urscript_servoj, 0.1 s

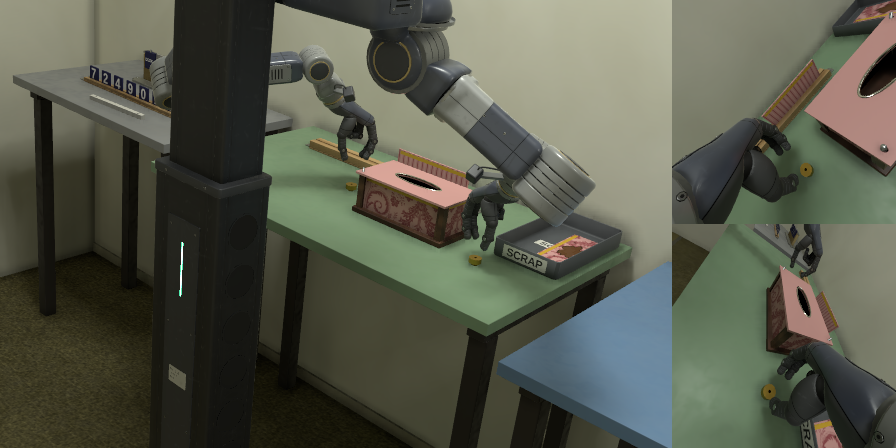R joints 79 62 -111 102 83 -48 -44, 395 -201 56, 0 0 -100, 45 89 0, 35, tips 15 22 124, 23 72 125, 6 72 125, -10 40 66, -22 39 59. L joints 71 46 -93 104 37 -61 17, 484 207 89, 1 0 -100, -96 29 -1, 36, tips 15 -21 124, 23 -72 125, 6 -72 125, -10 -40 66, -21 -39 60. Torso joints 630. Base. Camera -1059 -1070 764, 70 60 -39, 68 -73 10
servoj([1.3792, 1.0891, -1.9323, 1.7761, 1.4518, -0.8394, -0.7646]) # right
rq_move(161) # right
set_thumb([0.015, 0.022, 0.124]) # right
set_index([0.023, 0.072, 0.125]) # right
set_middle([0.006, 0.072, 0.125]) # right
set_ring([-0.010, 0.040, 0.066]) # right
set_little([-0.022, 0.039, 0.059]) # right
servoj([1.2373, 0.8072, -1.6275, 1.8167, 0.6404, -1.0682, 0.2895]) # left
rq_move(159) # left
set_thumb([0.015, -0.021, 0.124]) # left
set_index([0.023, -0.072, 0.125]) # left
set_middle([0.006, -0.072, 0.125]) # left
set_ring([-0.010, -0.040, 0.066]) # left
set_little([-0.021, -0.039, 0.060]) # left
set_torso([0.630])
set_base([0.000, 0.000, 0.0000])

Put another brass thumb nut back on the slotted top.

servoj([1.3809, 1.0906, -1.9324, 1.7789, 1.4516, -0.8400, -0.7633]) # right
set_little([-0.021, 0.039, 0.059]) # right
servoj([1.2588, 0.7659, -1.6773, 1.7685, 0.5967, -1.0060, 0.2732]) # left
rq_move(160) # left
set_base([0.000, 0.000, -0.0001])
